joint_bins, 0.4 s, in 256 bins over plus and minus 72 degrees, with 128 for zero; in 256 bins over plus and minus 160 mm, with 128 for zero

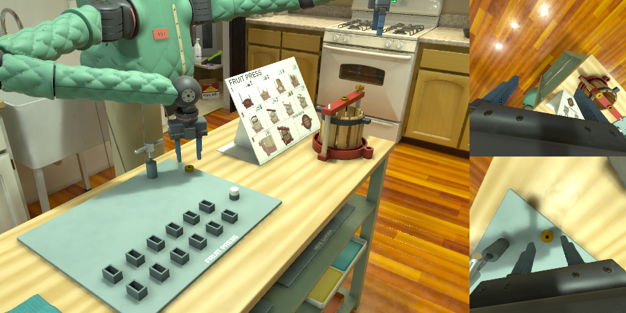R joints 81 69 -96 126 -101 80 -89, 596 -342 64, 0 0 -100, 56 83 0, 50. L joints 97 61 -81 90 93 -104 60, 811 491 362, 0 0 -100, 51 -86 0, 110. Torso joints 697. Base. Camera 1397 -1096 615, -57 69 -45, 77 63 0

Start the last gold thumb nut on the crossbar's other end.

127 128 128 127 127 127 128 117 128 128 128 128 128 128 128 255 128 128 128 128
